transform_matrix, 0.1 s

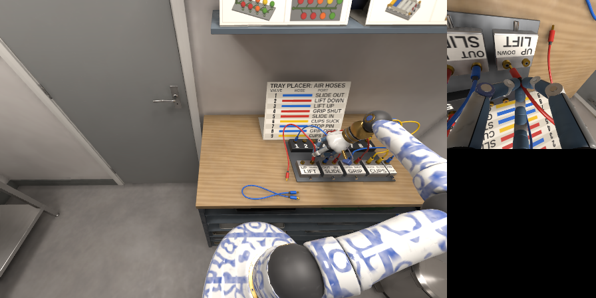R 516 -260 114, 20 37 -91, 38 82 42, 5, tips 0 -11 146, 10 4 147, -9 3 146. Base. Head 0 50. Camera 17 151 736, 64 0 -77, 0 -100 0
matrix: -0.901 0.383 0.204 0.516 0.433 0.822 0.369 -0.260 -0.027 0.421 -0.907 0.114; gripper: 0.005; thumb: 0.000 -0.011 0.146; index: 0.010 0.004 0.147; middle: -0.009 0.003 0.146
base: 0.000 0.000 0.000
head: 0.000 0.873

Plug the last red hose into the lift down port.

matrix: -0.901 0.383 0.203 0.515 0.433 0.821 0.371 -0.265 -0.024 0.422 -0.906 0.112; gripper: 0.000; thumb: 0.000 -0.013 0.145; index: 0.004 0.002 0.144; middle: -0.004 0.002 0.144
